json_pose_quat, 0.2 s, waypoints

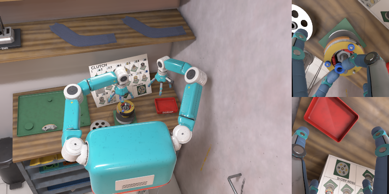R 539 -297 192, 0 1 -100, 19 98 1, 126, tips 0 -73 123, 72 0 123, 0 72 123, -72 0 123. L 449 -20 208, 0 0 -100, 100 5 0, 11, tips 0 13 111, 74 0 122, 0 -12 111, -74 0 122. Base. Camera -672 176 1555, 63 -20 -75, -21 -97 9
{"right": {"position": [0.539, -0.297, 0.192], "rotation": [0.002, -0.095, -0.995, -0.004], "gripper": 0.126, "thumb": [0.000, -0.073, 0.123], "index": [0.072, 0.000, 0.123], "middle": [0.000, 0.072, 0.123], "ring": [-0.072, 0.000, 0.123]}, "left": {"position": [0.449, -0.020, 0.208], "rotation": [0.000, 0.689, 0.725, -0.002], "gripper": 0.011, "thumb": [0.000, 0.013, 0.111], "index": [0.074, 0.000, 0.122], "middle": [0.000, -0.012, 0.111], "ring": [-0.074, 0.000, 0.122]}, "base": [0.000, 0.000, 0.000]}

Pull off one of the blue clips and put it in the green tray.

{"left": {"position": [0.461, 0.035, 0.208], "rotation": [0.000, 0.660, 0.752, -0.002], "gripper": 0.000, "thumb": [0.000, 0.012, 0.110], "index": [0.078, 0.000, 0.120], "middle": [0.000, -0.009, 0.109], "ring": [-0.078, 0.000, 0.120]}}
